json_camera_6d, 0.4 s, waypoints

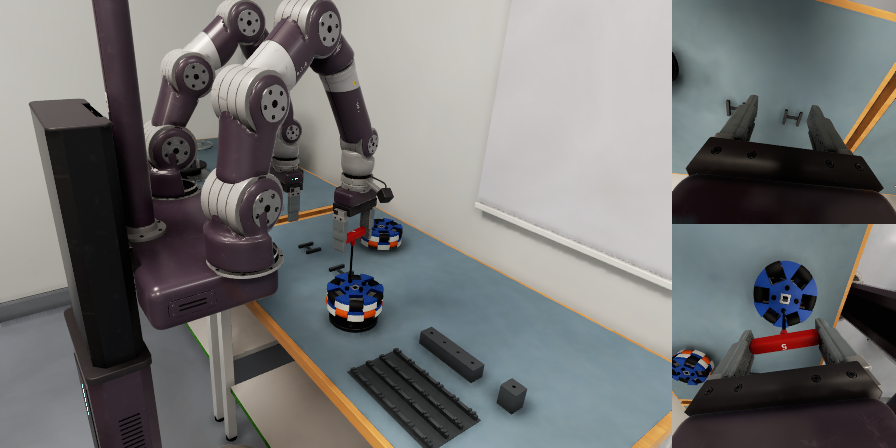R 38 33 1080, -4 92 40, -64 28 -72, 83. L -136 -34 1301, -5 91 40, -57 -36 74, 70. Base. Camera 669, 4 -91 -41
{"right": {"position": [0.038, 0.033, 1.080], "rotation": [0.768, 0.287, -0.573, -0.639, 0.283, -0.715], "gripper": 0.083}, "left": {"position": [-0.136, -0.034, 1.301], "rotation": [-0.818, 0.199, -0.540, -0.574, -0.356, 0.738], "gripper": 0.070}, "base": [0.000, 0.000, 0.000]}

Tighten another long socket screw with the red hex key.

{"right": {"position": [0.039, 0.034, 1.081], "rotation": [0.961, -0.073, 0.267, 0.273, 0.406, -0.872], "gripper": 0.074}, "left": {"position": [-0.136, -0.034, 1.301], "rotation": [-0.818, 0.199, -0.540, -0.574, -0.356, 0.737], "gripper": 0.070}, "base": [0.000, 0.000, 0.000]}
